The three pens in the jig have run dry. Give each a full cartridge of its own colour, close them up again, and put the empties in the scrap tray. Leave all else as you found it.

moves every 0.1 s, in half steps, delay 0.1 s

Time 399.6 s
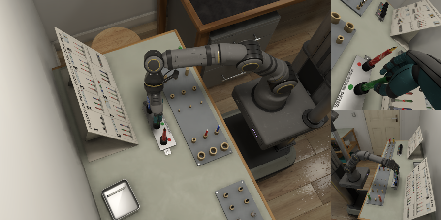C564 R505795390499600501510501400021t513523604i518556606m504556605e577751425

hold
hold
R499500502
hold
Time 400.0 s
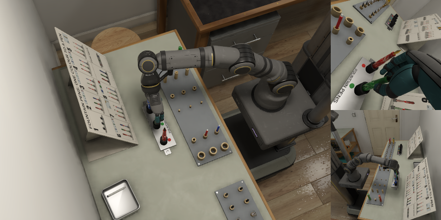C564 R505795390499600501523501403021t513523604i518556606m504556605e573755425

Rt500502500i500496500m500497500
Rt500504500i500494500m500495500
Ri500494500m500495500
Rt499503501i500494500m500495500
Rt499503501i500494500m500495500
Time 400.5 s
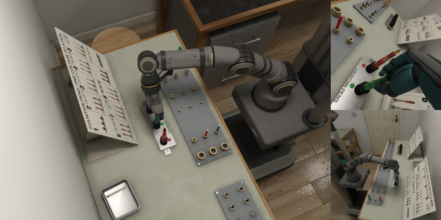C564 R505795390499600501522501403013t513526604i518551606m504552605e573755425

Rt500504500i500494500m500495500
Rt500506500i500493500m500494500
Rt500505498i500496498m500499499
Rt501510497i499494497m500498498
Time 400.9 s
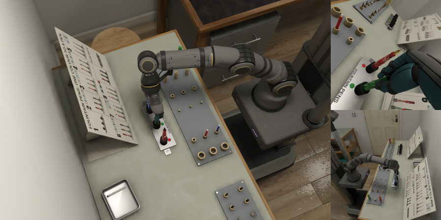C564 R505795390499600501522501403006t513528605i518546607m504548606e573755425

Rt501515494i499492496m500496497
hold
Rt500510497i499494498m500496498
Rt500509497
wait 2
R500500500500514500500
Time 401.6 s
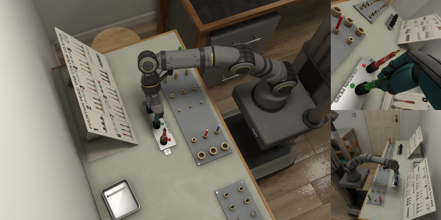C564 R505795390499600501522501403004t513530604i518545606m503548605e573755425

R500500500500530500500
R500500500500554500500e554448494
R500500500500574500500
R501500498500586500500
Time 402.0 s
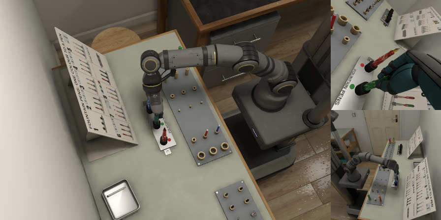C564 R505795390500600501510501400004t512530604i518545606m503548605e577751425

R501498498499592502500
R499498498499594502500
R498498499499594502500
R498498499500594500500
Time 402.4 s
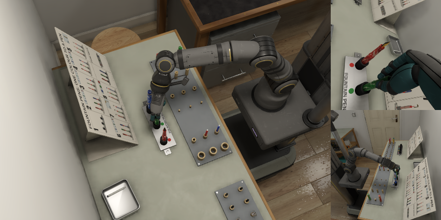C564 R505795390500600501463501407004t512529604i518544605m503548605e589741423

R500498500500594500500t501511496i500494497
R498498499500594500500
R498498499499594502500t502512496m500495497
R496498499499594502500t502512496i499493497m501493497
